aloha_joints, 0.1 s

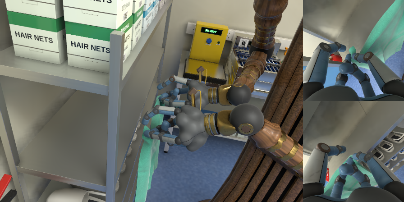R joints -21 -52 -6 140 -74 -79 -92, 301 -397 1077, 54 -77 -34, -20 28 -94, 0, tips 0 -45 179, 9 0 177, 0 -26 113, -10 0 179. L joints -82 -8 33 123 11 -58 84, 472 -233 1083, 46 -71 -53, -84 -54 0, 0, tips 0 5 176, 44 0 179, 9 -10 183, 26 0 114. Torso joints 561. Camera 857 203 1571, -54 -65 -54, -81 57 12
[-1.428, -0.140, 0.569, 2.143, 0.185, -1.020, 1.467, 0.00, 0.000, 0.005, 0.176, 0.044, 0.000, 0.179, 0.009, -0.010, 0.183, 0.026, 0.000, 0.114, -0.362, -0.901, -0.099, 2.437, -1.299, -1.383, -1.605, 0.00, 0.000, -0.045, 0.179, 0.009, 0.000, 0.177, 0.000, -0.026, 0.113, -0.010, 0.000, 0.179, 0.561]

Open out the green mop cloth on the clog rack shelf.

[-1.430, -0.134, 0.576, 2.152, 0.187, -1.036, 1.463, 0.00, 0.000, 0.002, 0.175, 0.044, 0.000, 0.179, 0.007, -0.004, 0.180, 0.025, 0.000, 0.114, -0.365, -0.904, -0.100, 2.452, -1.298, -1.389, -1.615, 0.00, 0.000, -0.045, 0.179, 0.004, 0.000, 0.174, 0.000, -0.026, 0.114, -0.005, 0.000, 0.176, 0.536]
